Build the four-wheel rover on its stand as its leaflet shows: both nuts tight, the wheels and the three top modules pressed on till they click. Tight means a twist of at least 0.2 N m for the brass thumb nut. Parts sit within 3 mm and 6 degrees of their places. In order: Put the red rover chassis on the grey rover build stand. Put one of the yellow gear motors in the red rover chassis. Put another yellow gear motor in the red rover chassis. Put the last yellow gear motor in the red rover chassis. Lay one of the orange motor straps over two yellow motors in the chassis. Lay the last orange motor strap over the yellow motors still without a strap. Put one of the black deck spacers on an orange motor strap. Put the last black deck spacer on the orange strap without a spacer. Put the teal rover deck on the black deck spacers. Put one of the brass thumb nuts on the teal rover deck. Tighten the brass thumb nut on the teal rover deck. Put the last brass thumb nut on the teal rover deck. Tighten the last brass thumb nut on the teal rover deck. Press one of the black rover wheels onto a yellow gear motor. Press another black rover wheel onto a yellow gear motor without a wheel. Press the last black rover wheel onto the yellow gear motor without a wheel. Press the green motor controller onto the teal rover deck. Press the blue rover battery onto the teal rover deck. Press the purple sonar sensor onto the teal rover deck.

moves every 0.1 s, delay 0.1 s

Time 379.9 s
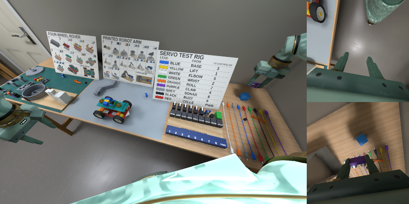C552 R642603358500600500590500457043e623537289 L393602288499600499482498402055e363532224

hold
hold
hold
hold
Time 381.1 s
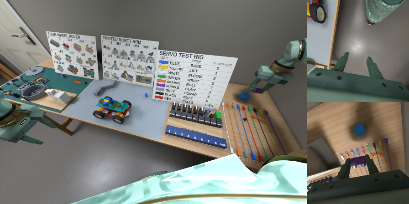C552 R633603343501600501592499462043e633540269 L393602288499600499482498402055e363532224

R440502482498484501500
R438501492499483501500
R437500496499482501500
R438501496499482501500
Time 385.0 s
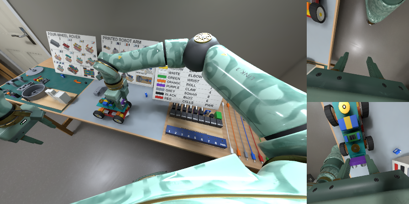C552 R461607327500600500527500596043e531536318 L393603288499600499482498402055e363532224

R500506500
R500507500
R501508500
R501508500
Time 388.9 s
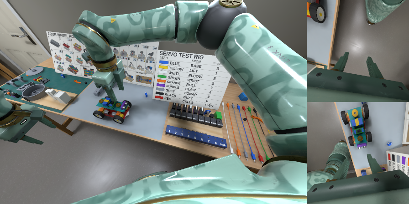C552 R464580320500600501526499596055e536518317 L393603288499600499482498402055e363532224

R501498497
R500499499
hold
hold
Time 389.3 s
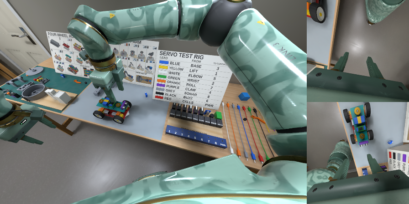C552 R464579318500600500527500596055e536518317 L393603288499600499482498402055e363532224

hold
hold
hold
hold
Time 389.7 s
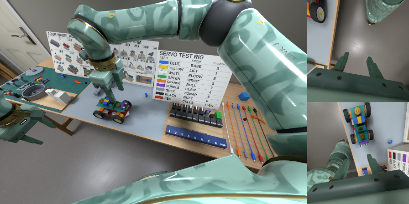C552 R464579318500600500526500596055e536518317 L393603288499600499482498402055e363532224

hold
hold
hold
hold
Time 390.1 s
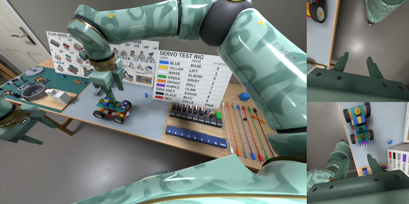C552 R464579318500600500526500596055e536518317 L393603288499600499482498402055e363532224

done
